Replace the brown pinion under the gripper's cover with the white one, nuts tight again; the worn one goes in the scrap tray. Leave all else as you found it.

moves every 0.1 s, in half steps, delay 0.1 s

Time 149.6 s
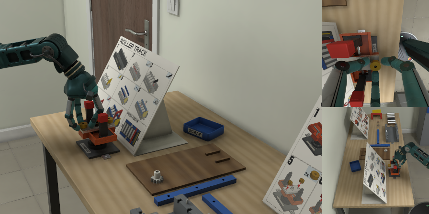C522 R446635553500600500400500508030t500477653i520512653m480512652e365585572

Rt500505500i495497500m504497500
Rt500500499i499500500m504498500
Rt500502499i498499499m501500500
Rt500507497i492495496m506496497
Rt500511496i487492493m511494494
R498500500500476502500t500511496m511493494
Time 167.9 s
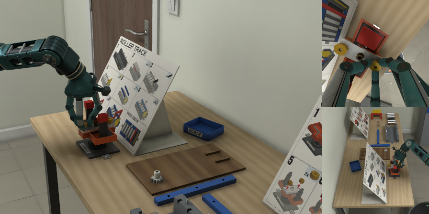C522 R447635553500600500418500443020t500482653i516509652m484509652e371583568

R498500500500430500500
Rm515491492
R498498500502496502500t500511495i488493494m512492494
Rt500509496i490494495m510494495
Rt500511495i489493494m512493494
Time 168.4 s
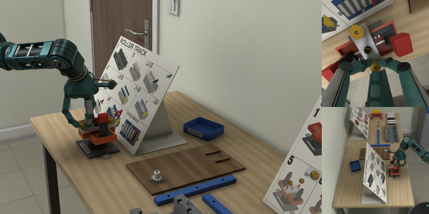C522 R447635553500600500456500410019t500483652i515509652m484509652e378580564

Rt500509496i490494495m510494495
Rt500503499i497498499m503498499
R498500500498502500500t500499500i501500500m499500500
Rt500499500i501501500m499501500
R498500500500510500500t500499500i501501500m498501500
R498500500500546500500t500498500i502501500m498501500
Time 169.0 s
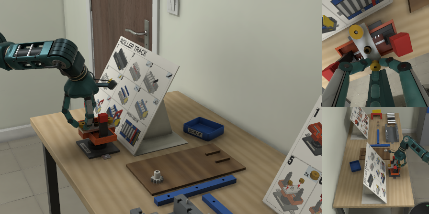C522 R446635553500600500456500410023t500481653i517510652m482510652e378580564

R498500500500584500500t500495500i504502500m496502500
R500500502500606500500t500494499m498501500
R500500502498612500500t500497499
R500500500498612500500m499500500
R502498500498604498500
